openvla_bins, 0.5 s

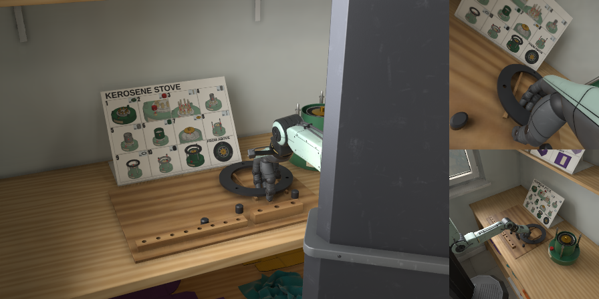R 120 118 1431, 2 92 39, -24 -38 89, 47, tips 20 23 149, 31 89 150, 8 89 150, -14 48 80. Base. Camera 721, -2 -91 -41

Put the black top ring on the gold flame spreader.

128 128 128 128 128 128 72 128 133 128 128 122 128 128 122 128 128 128 128 128 128 128
